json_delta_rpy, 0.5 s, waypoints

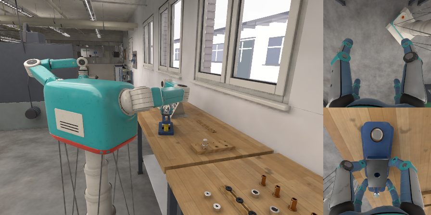R 562 -127 134, 0 0 -100, -27 -96 0, 57, tips 0 -35 122, 36 0 123, 0 35 122, -36 0 122. L 292 402 277, 0 0 -100, 0 -100 0, 126, tips 0 73 123, 73 0 123, 0 -73 123, -73 0 123. Base. Camera -608 -738 529, 84 47 -26, 49 -87 1

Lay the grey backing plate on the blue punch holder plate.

{"right": {"position": {"x": 0.4, "y": 2.5, "z": -7.5}, "grip": 0.33, "thumb": {"thumb_x": 0.0, "thumb_y": 34.9, "thumb_z": -17.9}, "index": {"index_x": -48.0, "index_y": 1.0, "index_z": -30.0}, "middle": {"middle_x": 1.0, "middle_y": -47.0, "middle_z": -30.0}, "ring": {"ring_x": 47.0, "ring_y": 1.0, "ring_z": -30.0}}, "left": {"position": {"x": -0.9, "y": 0.0, "z": 0.2}, "rotation": {"roll": -0.1, "pitch": 0.1, "yaw": 0.0}}}
